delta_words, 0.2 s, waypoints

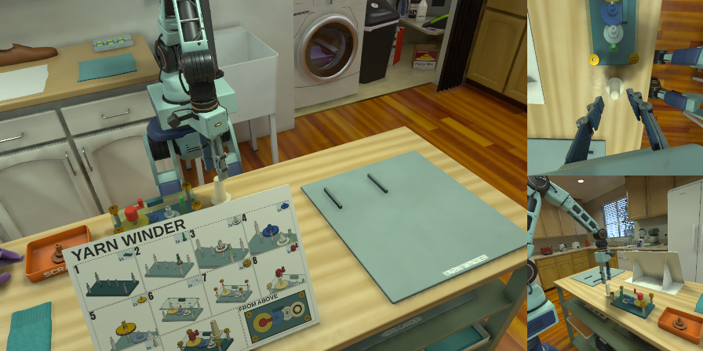R -165 604 827, 0 100 0, -64 0 77, 53. Base. Camera 740, -4 61 79, 100 6 0

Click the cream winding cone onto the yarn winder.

R right 1 down 22 B500500500
